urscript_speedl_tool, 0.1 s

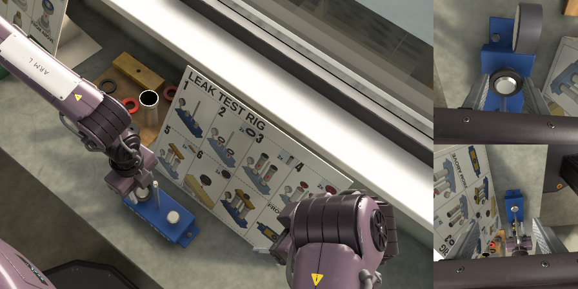R 158 636 161, -26 94 21, -64 0 -77, 75. L -92 909 324, 15 98 -11, 61 0 79, 46. Base. Camera 970, 9 89 44, 100 -10 0

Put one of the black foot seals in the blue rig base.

speedl(in_tool([0.000, 0.000, 0.000, 0.00, 0.00, 0.00]), a=5) # right
rq_move(81) # right
speedl(in_tool([0.008, -0.003, 0.033, 0.00, 0.00, 0.00]), a=5) # left
rq_move(170) # left
set_base([0.000, 0.000, 0.00])
